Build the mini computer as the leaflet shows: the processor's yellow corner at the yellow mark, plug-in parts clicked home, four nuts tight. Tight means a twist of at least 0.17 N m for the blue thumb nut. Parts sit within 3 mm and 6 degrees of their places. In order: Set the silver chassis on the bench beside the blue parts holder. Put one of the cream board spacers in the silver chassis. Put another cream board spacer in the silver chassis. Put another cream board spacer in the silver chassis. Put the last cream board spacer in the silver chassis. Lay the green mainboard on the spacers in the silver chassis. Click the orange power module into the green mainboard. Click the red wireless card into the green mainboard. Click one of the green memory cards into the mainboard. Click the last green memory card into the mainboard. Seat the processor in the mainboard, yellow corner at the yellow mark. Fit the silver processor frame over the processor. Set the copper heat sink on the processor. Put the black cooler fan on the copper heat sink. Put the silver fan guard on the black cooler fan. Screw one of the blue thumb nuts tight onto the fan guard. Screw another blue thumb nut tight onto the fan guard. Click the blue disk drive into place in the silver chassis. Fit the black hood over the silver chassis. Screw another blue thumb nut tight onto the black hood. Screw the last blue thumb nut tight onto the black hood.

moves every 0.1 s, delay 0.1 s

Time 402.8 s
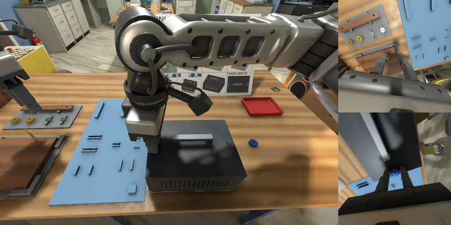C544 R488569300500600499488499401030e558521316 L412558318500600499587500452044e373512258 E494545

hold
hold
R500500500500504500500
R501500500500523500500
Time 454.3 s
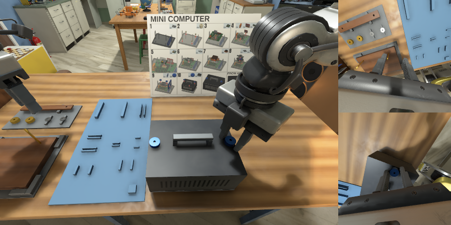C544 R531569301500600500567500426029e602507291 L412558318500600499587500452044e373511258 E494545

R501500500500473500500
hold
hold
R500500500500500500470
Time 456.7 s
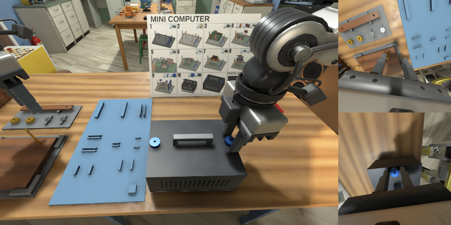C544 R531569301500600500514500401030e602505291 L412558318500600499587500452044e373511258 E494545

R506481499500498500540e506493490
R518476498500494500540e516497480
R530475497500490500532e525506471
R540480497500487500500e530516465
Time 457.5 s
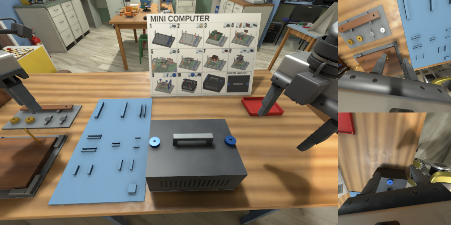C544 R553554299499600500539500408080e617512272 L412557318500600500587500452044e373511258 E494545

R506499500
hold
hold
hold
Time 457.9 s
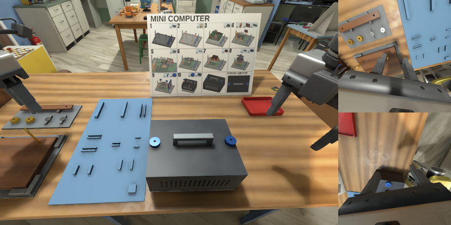C544 R556554299500600500542500409080e619515268 L412557318500600499587500452044e373511258 E494545

hold
hold
hold
hold
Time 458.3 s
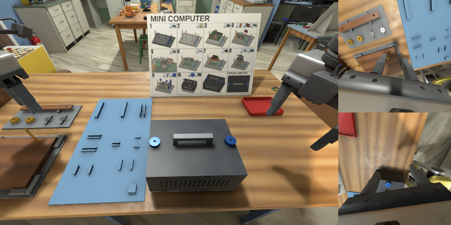C544 R556554299500600500542500409080e619515268 L412557318500600499587500452044e373511258 E494545

hold
hold
hold
hold
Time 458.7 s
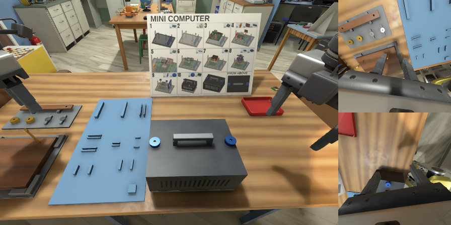C544 R556554299500600500542500409080e619515268 L412557318500600499587500452044e373511258 E494545

done
